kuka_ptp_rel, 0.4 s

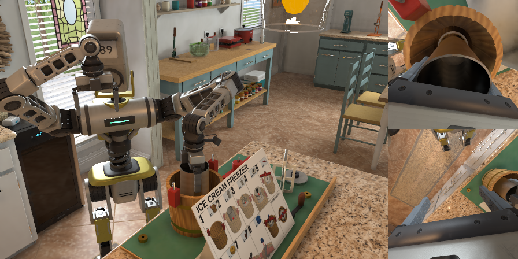R joints 132 26 -72 98 -43 115 -91, 267 -82 426, 0 0 -100, 0 100 0, 110. L joints 131 42 -126 106 -63 77 134, 423 200 189, 1 0 -100, 99 -13 1, 99. Torso joints 477. Base. Camera 1357 -123 824, -86 30 -41, 33 94 0

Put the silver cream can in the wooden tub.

R: PTP_REL {A1 0.11, A2 -0.05, A3 0.05, A4 -0.23, A5 0.06, A6 0.17, A7 -0.05}
L: PTP_REL {A1 -4.20, A2 0.96, A3 0.64, A4 1.30, A5 -4.01, A6 -2.05, A7 1.68}
L: GRIP(89.5)
SET_torso({t1 -1.2})
